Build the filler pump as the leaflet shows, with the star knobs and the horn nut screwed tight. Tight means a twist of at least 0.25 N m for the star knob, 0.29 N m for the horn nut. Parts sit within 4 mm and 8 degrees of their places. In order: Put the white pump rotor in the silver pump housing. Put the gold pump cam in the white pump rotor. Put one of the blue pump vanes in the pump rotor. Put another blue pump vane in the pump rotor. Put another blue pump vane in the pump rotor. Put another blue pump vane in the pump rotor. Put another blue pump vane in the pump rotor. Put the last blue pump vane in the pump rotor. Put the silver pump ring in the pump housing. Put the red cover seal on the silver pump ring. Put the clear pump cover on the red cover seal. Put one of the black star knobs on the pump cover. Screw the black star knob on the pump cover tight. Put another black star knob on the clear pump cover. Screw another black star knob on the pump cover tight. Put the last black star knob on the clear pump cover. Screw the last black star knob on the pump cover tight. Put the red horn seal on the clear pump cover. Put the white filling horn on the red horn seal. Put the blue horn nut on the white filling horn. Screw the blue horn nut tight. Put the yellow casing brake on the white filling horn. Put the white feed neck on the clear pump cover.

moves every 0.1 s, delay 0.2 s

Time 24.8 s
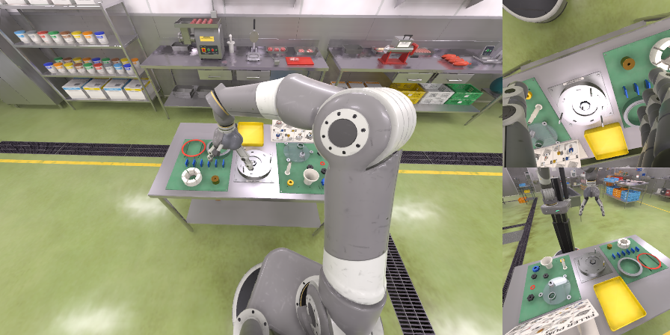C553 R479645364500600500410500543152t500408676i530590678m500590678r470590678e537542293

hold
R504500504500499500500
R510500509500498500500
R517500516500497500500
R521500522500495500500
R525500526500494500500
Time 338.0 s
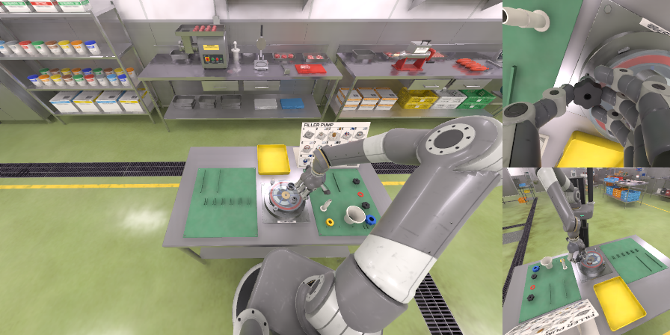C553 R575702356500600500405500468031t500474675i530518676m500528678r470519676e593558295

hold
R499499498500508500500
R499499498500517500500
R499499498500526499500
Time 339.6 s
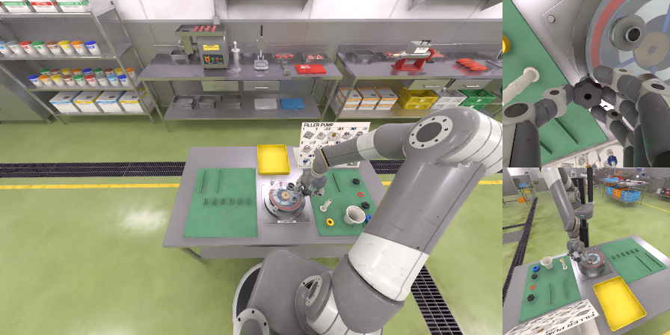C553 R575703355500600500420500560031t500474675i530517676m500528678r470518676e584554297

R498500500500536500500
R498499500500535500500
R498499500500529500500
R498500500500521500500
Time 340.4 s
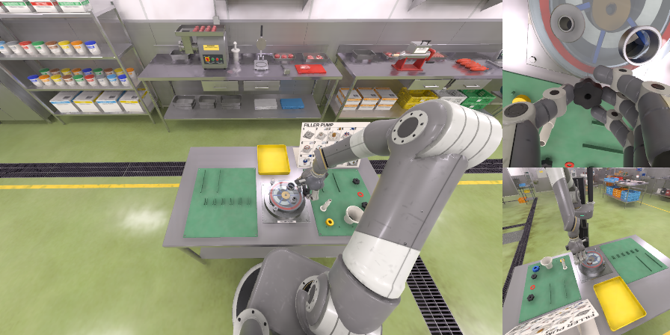C553 R574703355500600500479500598031t500474675i530517676m500528678r470518676e577552299

R498500500500517500500t500512497i500499500m500487497
R498500500499526500500
R498499501499533500500
R498500501500536500500
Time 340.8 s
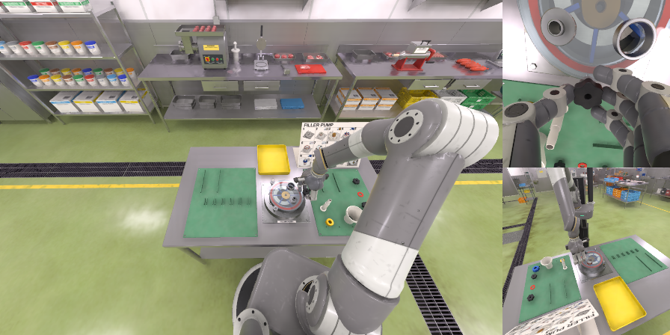C553 R574703355500600500502500600031t500474676i530517676m500529679r470518676e574552299

R499500501500536500500t500510497i500501500
R499500501500529500500t500509497m500489497r500501500
R499500501500520500500t500508497i500502500
R500500501500511500500t500507498m500488497
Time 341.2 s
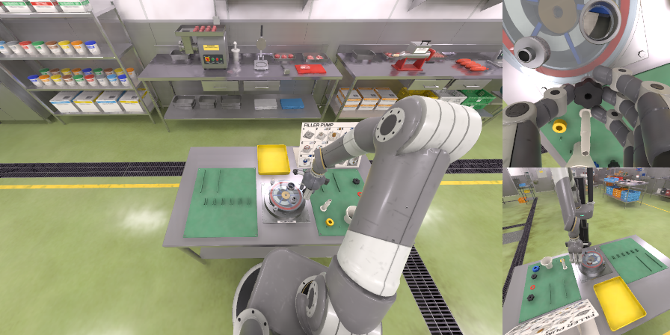C553 R573703355500600500550501586031t500474676i530517676m500529679r470518676e569551301

R500500501
Rt500508497m500487496
hold
R500500501500502500500t500510497i500499500r500499500
R499500501500508500500t500511497i500498500m500487496
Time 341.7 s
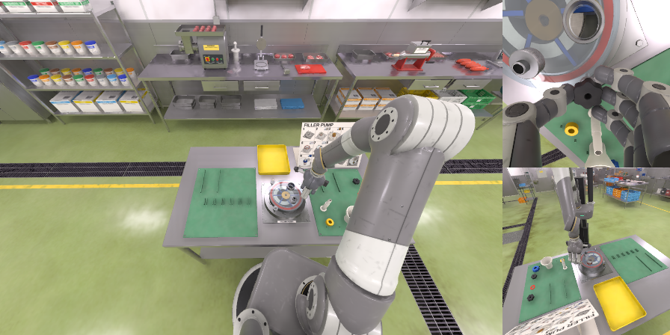C553 R573703355500600500558500581031t500474676i530518676m500528678r470519676e568551301

R499500501500516500500t500512496m500486496r500498500
R500499501500525500500r500499500
R500499501500533500500t500511497
R500500501500536500500
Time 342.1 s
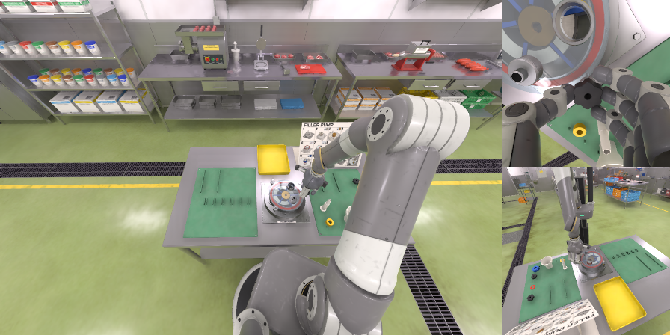C553 R573703355499600500576501565031t500474676i530517676m500528678r470518676e565551302

R500500501500536499500t500509497i500501500m500487496r500501500
R500500501500529499500m500488497
R500500501500520500500
R500500500500511500500t500508498
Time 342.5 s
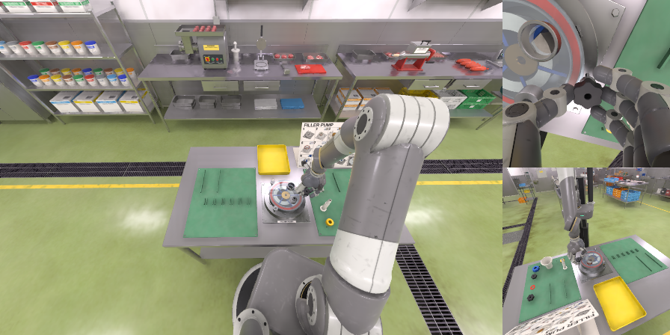C553 R573703356500600500598500520031t500474676i530517676m500528678r470518676e559551303

Rm500487496
hold
hold
hold
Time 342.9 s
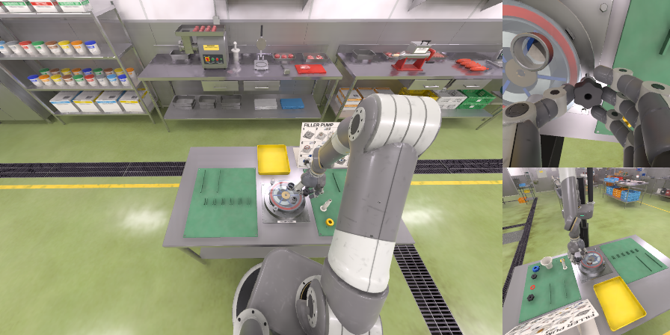C553 R573703356500600500599500511031t500474676i530518676m500528678r470519676e558551303

hold
R500501501
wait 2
R500501501500508500500
R500501501500517500500
R500501501500526500500e494501501
R500501501500533500500
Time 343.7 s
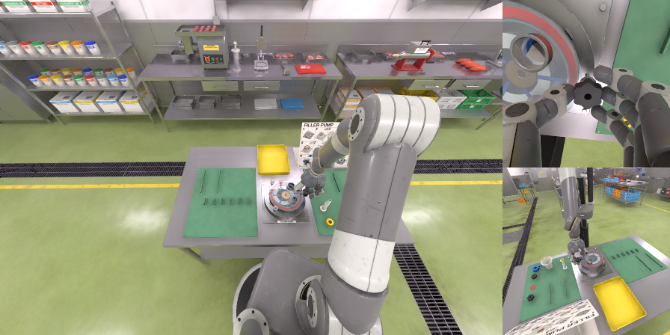C553 R573703356500600500600500502031t500474676i530518676m500528678r470519676e557551304

R500500501500536500500
R500500500500536500500
R500500500500529500500
R500500500500520499500
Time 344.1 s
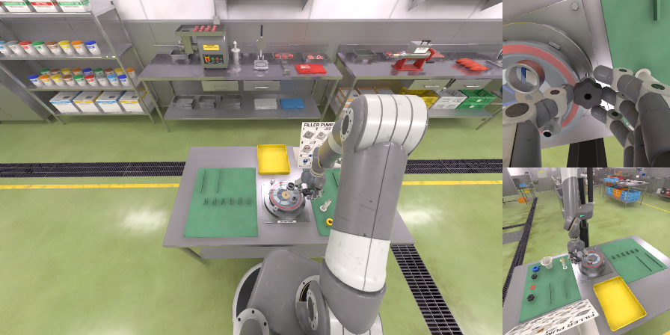C553 R573702357500600500589500455031t500474676i530518676m500529678r470519676e552551305

R500500500500511499500
hold
hold
R501500500500507500500
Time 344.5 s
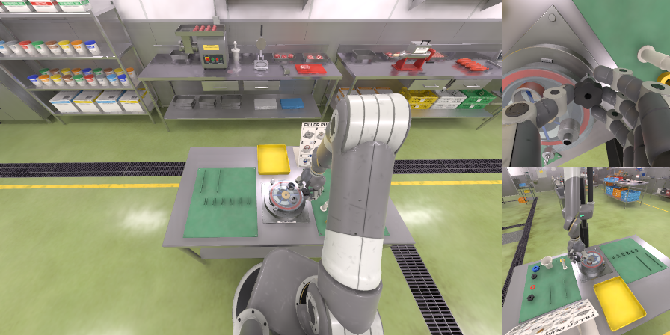C553 R573702357500600500574500433031t500474676i530518676m500529678r470519676e549552305

R501501500500516500500
R501501499500526500500
R501500499500533500500
R501500499500536500500
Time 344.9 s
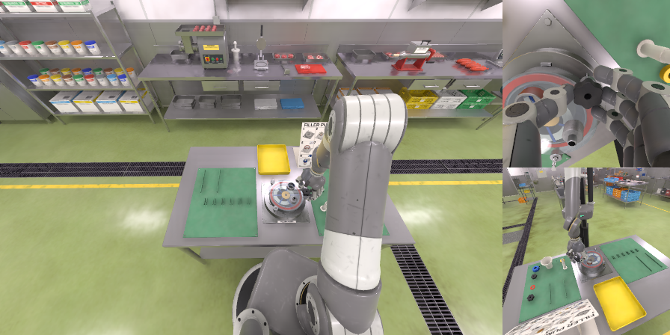C553 R573702357500600500562500421031t500474676i530518676m500528678r470519676e547552306

R501500499500535500500
R501500499500528500500
R500501499500520500500
R500501499500511500500
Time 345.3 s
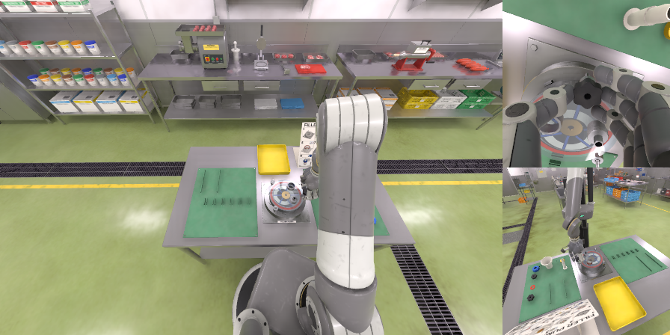C553 R574702357500600500514500401031t500474676i530518676m500528678r470519676e541554307

hold
hold
R500500499499513500500
R500500499499527500500
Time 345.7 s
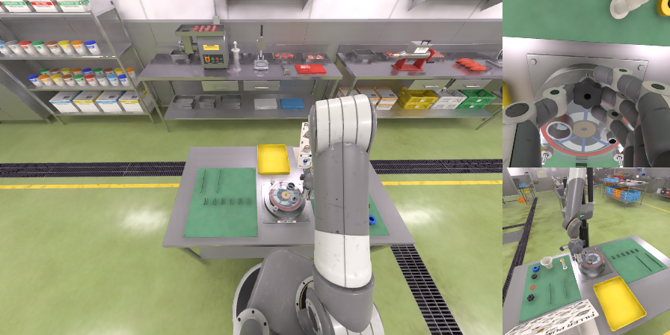C553 R574702357500600501500501400031t500474676i530518676m500528678r470519676e539554307

R500501499500532500500e488504503
R500501498500530500500
R500501498500519500500
hold
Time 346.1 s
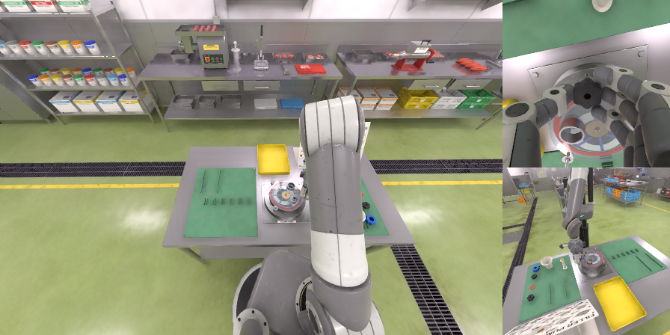C553 R574703357500600501463501407031t500473676i530518676m500528678r470519676e534556309

hold
R500501499499508500500
R500501499499517500500
R500501498500520500500e483508503
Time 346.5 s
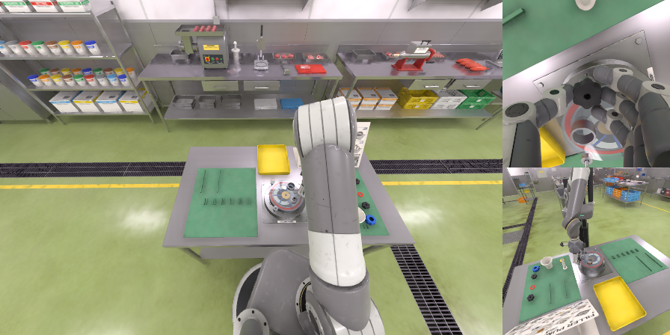C553 R574703357500600501452501413031t500473676i530518676m500528678r470519676e532557309

R500501498500519500500e477512504
R500501499499512500500
hold
R500501499500501500500
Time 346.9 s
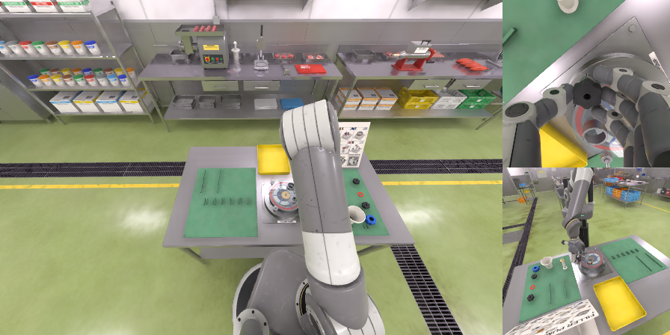C553 R575703357500600500429500429031t500473676i530518676m500528678r470519676e525560310

hold
hold
R500501498500508500500e486508503
R500501498500517500500e473517505
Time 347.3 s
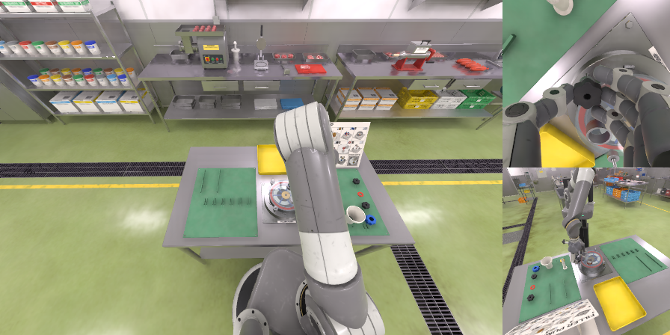C553 R575703357501600500428501431031t500473676i530518676m500528678r470519676e525561310

R499501498499520500500e469522506
R499501499499519500500e471523505
R500501499500512500500e482516503
hold
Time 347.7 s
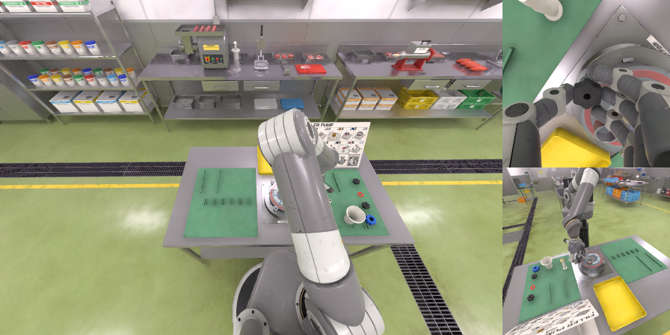C553 R575703357501600500414500450031t500473676i530518676m500527678r470519676e513569312

hold
Rt500507498m500491498
R499501499t500502499m500497499
Rt500499500i500501500m500501500r500501500
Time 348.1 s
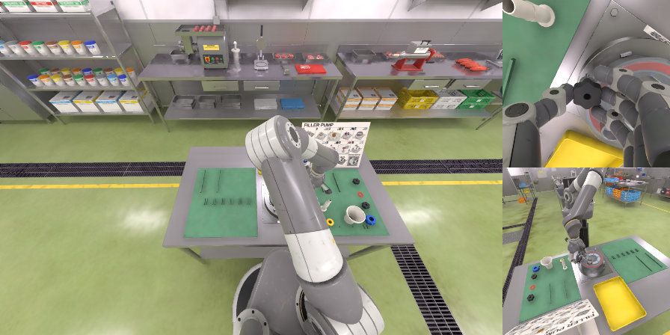C553 R575703357501600500410501456031t500473676i530518676m500528678r470519676e511570313

Rt500498500i500502500m500502500r500502500
Rt500497500i500504500m500503500r500504500
Rt500496500i500505500m500504500r500505500
Rt500490499i500514501m500509500r500513501
Rt500492499i500513501m500506500r500512501
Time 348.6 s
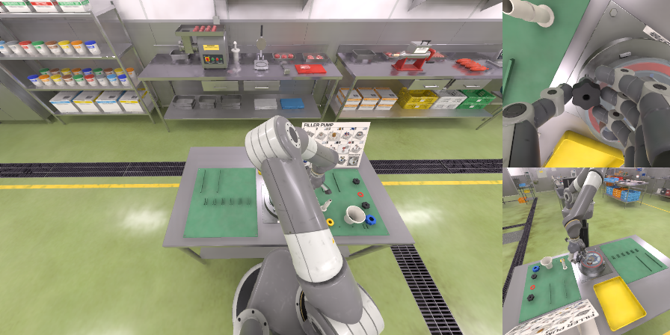C553 R575703356501600500410500456038t500469676i530521676m500531678r470522676e511570313

Rt500495499i500510501m500502500r500509501
Rt500499500i500505501r500505501
hold
hold
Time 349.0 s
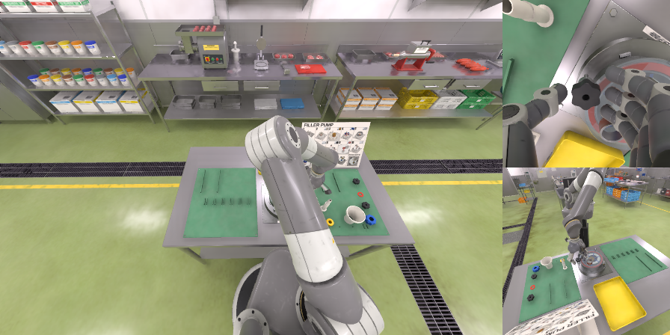C553 R575703356501600500410500456050t500462676i530534678m500536678r470534678e511570313

R500500500500489500500i500501500e496504501
R500500500500476500500e499501500
R499500500500464500500
R500500500500454500500
R501499500500450500500
